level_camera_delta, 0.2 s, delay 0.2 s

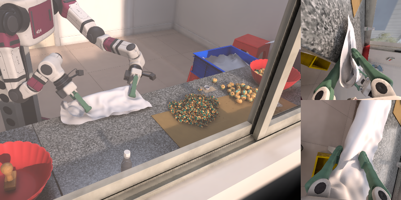R -217 677 927, 60 80 -7, 48 -42 -77, 46. L -29 657 1001, -4 36 -93, 22 -91 -36, 2. Camera 1433, 4 56 83, 100 -8 0

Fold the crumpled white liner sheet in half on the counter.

R500500500500500500499 L501491499500499500540
